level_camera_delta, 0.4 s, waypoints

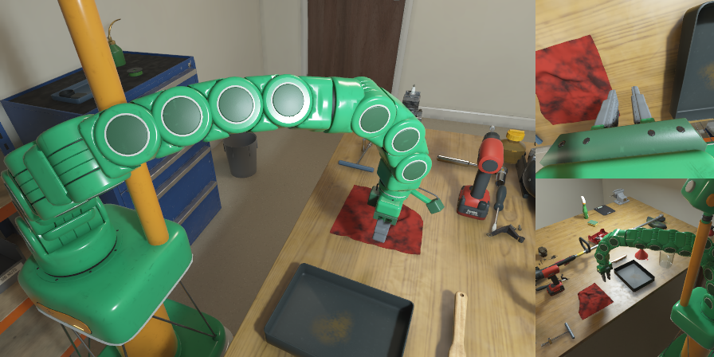R 233 607 604, -8 100 4, -44 0 -90, 26. Camera 1460, -4 58 81, 100 6 0

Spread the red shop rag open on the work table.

R513553570
